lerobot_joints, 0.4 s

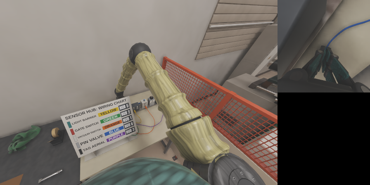R joints 110 4 13 83 -28 -30 94, 823 -152 881, 1 0 -100, 93 37 1, 3. Torso joints 819. Base. Camera 127 -36 1676, 69 -32 -65, -42 -91 0
{"j1.pos": 110.1, "j2.pos": 3.9, "j3.pos": 12.7, "j4.pos": 83.5, "j5.pos": -28.2, "j6.pos": -29.6, "j7.pos": 94.2, "grip.pos": 3, "t1.pos": 819.1, "forward.pos": 0.0, "left.pos": 0.0, "turn_left.pos": 0.0}

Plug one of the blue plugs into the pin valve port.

{"j1.pos": 109.8, "j2.pos": 3.6, "j3.pos": 12.8, "j4.pos": 82.1, "j5.pos": -27.3, "j6.pos": -30.6, "j7.pos": 94.9, "grip.pos": 0, "t1.pos": 819.0, "forward.pos": 0.1, "left.pos": 0.0, "turn_left.pos": 0.0}
